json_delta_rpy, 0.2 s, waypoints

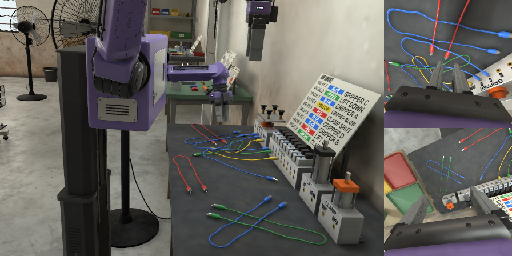R 391 -163 459, 0 0 -100, 0 100 0, 94. L 343 481 105, 16 -25 -96, 83 56 0, 23. Base. Camera 305 -1079 541, -6 95 -30, 100 8 5

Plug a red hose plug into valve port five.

{"right": {"position": {"x": 0.4, "y": 0.8, "z": -0.3}}, "left": {"position": {"x": 12.0, "y": -19.5, "z": -42.0}, "rotation": {"roll": 2.4, "pitch": 1.5, "yaw": -3.3}}, "base": {"forward": -0.2, "left": 0.0, "turn_left": 0.1}}
